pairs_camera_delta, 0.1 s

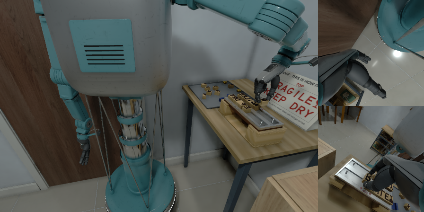R 412 -26 652, 7 92 38, -98 13 -13, 12, tips 15 28 124, 15 65 125, 6 45 62. L -415 309 906, -2 92 -40, 23 -38 -90, 96, tips 15 12 123, 21 -106 124, 4 -106 125. Base. Camera 1268, -3 -85 -52

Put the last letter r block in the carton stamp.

R: position x=+0 y=+3 z=+2 rotation rx=+0.0 ry=+0.1 rz=+0.0 grip=-12 thumb thumb_x=+1 thumb_y=+14 thumb_z=-3 index index_x=+2 index_y=-14 index_z=-4 middle middle_x=+0 middle_y=+0 middle_z=+0 | L: thumb thumb_x=+0 thumb_y=+0 thumb_z=+0
